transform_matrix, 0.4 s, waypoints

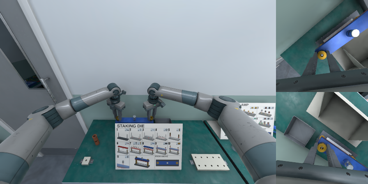R 652 -106 982, 1 0 -100, -44 90 -1, 33. L 658 150 979, 1 1 -100, -51 -86 -1, 33. Base. Camera 147 0 1554, 84 -1 -55, -1 -100 0
right matrix: -0.900 -0.436 0.011 0.652 -0.436 0.900 -0.002 -0.106 -0.009 -0.007 -1.000 0.982; gripper: 0.033
left matrix: 0.861 -0.508 0.011 0.658 -0.508 -0.861 0.010 0.150 0.004 -0.014 -1.000 0.979; gripper: 0.033
base: 0.000 0.000 0.000

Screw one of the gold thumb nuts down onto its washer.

right matrix: -0.900 -0.435 0.005 0.650 -0.435 0.900 -0.008 -0.108 -0.001 -0.009 -1.000 0.979; gripper: 0.029
left matrix: 0.855 -0.518 0.010 0.658 -0.518 -0.855 0.010 0.151 0.003 -0.013 -1.000 0.979; gripper: 0.051
